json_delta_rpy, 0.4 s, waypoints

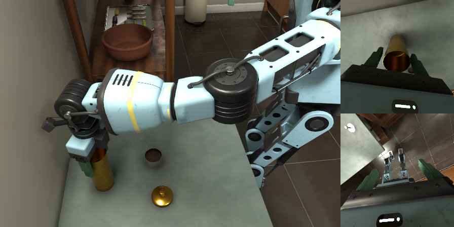R 284 -95 316, 0 0 -100, 0 -100 0, 110. L 534 558 119, 0 0 -100, 0 -100 0, 74. Base. Camera 242 900 711, 18 -67 -72, -96 -27 0

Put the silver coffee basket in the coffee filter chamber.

{"right": {"position": {"x": 0.0, "y": 0.0, "z": 0.1}}, "left": {"position": {"x": -5.1, "y": -4.2, "z": 56.2}, "grip": 0.31}, "base": {"forward": -0.1, "left": -0.1, "turn_left": 0.0}}
